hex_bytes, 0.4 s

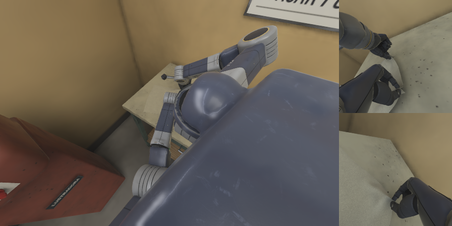R 94 563 577, 14 99 -4, 22 1 98, 0, tips 16 40 123, 17 54 124, 7 45 63, -10 43 56, -22 42 51. L 65 562 422, 12 99 1, -11 2 -99, 0, tips 15 -39 123, 17 -53 124, 6 -45 63, -10 -43 56, -22 -42 50. Camera 1462, 0 83 56, 100 0 0

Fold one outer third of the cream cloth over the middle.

87C7F774C809712800FFF8008008008008008008008008008008008008008008007847FD74D7F78C97FAFFF800800800800800800800800800800800800800800800
